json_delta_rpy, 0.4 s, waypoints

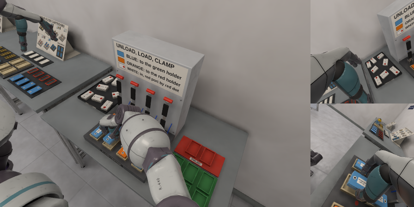R 526 -138 72, 0 0 -100, 2 100 0, 45, tips 22 26 153, 29 91 154, 6 91 154. L 556 271 441, 0 0 -100, -100 0 0, 119, tips 21 14 152, 30 -130 154, 6 -130 154. Base. Camera 224 -557 795, 62 35 -70, 54 -84 6

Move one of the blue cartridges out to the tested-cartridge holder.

{"right": {"position": {"x": 29.0, "y": -147.2, "z": 7.5}, "grip": 0.25, "thumb": {"thumb_x": 0.1, "thumb_y": 17.0, "thumb_z": -3.0}, "index": {"index_x": -0.3, "index_y": -11.0, "index_z": -1.9}, "middle": {"middle_x": 0.3, "middle_y": -6.3, "middle_z": -2.1}}, "left": {"position": {"x": -0.4, "y": 0.0, "z": 0.2}}, "base": {"forward": -0.1, "left": 0.0, "turn_left": 0.0}}
